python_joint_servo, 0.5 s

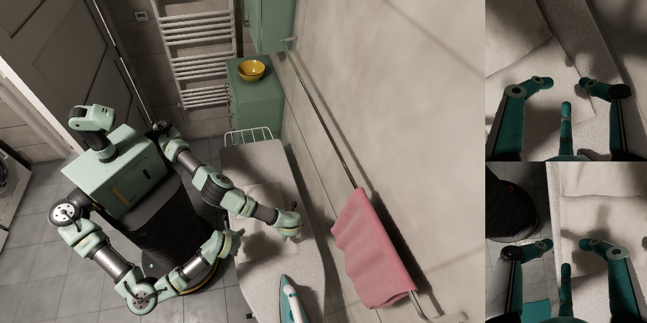R joints 68 9 -73 87 109 -96 90, 466 108 957, -11 40 -91, 97 22 -2, 47, tips 0 -32 147, 27 16 146, -27 16 147. L joints 96 -17 134 51 13 74 11, 624 287 948, -10 32 -94, 71 69 16, 47, tips 0 31 147, 27 -16 147, -27 -15 147. Torso joints 439. Camera 746 -144 2005, -38 47 -80, 81 58 -4
right.servo_j([1.179, 0.149, -1.279, 1.526, 1.897, -1.678, 1.568])
right.gripper.move(0.047)
right.move_thumb(0.000, -0.032, 0.147)
right.move_index(0.027, 0.016, 0.146)
right.move_middle(-0.027, 0.016, 0.147)
left.servo_j([1.683, -0.289, 2.336, 0.883, 0.232, 1.293, 0.196])
left.gripper.move(0.047)
left.move_thumb(0.000, 0.031, 0.147)
left.move_index(0.027, -0.016, 0.147)
left.move_middle(-0.027, -0.015, 0.147)
torso.move(0.439)

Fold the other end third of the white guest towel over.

right.servo_j([1.216, 0.096, -1.289, 1.433, 1.926, -1.808, 1.217])
right.move_middle(-0.028, 0.016, 0.147)
left.servo_j([1.676, -0.275, 2.316, 0.855, 0.360, 1.281, -0.081])
left.move_thumb(0.000, 0.032, 0.146)
torso.move(0.441)
